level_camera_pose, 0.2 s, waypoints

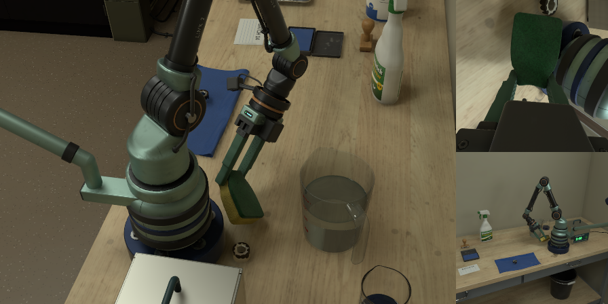R -47 753 729, -49 78 -39, -56 -63 -54, 39. Camera 825, -5 69 73, 100 7 0
R488688432451578461444437446039

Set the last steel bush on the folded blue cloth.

R487688434454578457448437442037
